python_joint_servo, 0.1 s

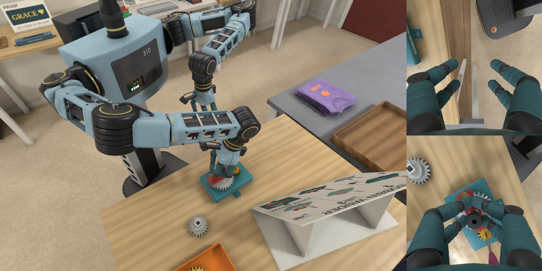R joints 101 11 -113 71 -68 91 105, 482 -76 921, -22 -20 -95, -65 76 0, 0, tips 18 -6 126, 19 3 125, -19 17 131, -19 -16 131. L joints 104 39 -101 132 -83 81 -111, 319 85 955, 0 0 -100, -92 39 0, 46, tips 19 31 131, 19 -31 131, -19 -31 131, -19 31 131. Torso joints 679. Base. Camera 677 -405 1531, -39 53 -75, 82 57 -3
right.servo_j([1.761, 0.189, -1.970, 1.246, -1.194, 1.586, 1.831])
right.gripper.move(0.000)
right.move_thumb(0.018, -0.006, 0.126)
right.move_index(0.019, 0.003, 0.125)
right.move_middle(-0.019, 0.017, 0.131)
right.move_ring(-0.019, -0.016, 0.131)
left.servo_j([1.817, 0.682, -1.759, 2.306, -1.453, 1.418, -1.946])
left.gripper.move(0.046)
left.move_thumb(0.019, 0.031, 0.131)
left.move_index(0.019, -0.031, 0.131)
left.move_middle(-0.019, -0.031, 0.131)
left.move_ring(-0.019, 0.031, 0.131)
torso.move(0.679)
base.move(0.000, 0.000, 0.000)

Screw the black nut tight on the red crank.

right.servo_j([1.764, 0.190, -1.972, 1.247, -1.186, 1.581, 1.858])
right.move_thumb(0.018, 0.016, 0.110)
right.move_index(0.019, -0.029, 0.096)
right.move_middle(-0.019, -0.031, 0.089)
right.move_ring(-0.019, 0.031, 0.090)
left.servo_j([1.816, 0.682, -1.759, 2.307, -1.454, 1.418, -1.945])
left.move_thumb(0.019, 0.032, 0.131)
left.move_index(0.019, -0.032, 0.131)
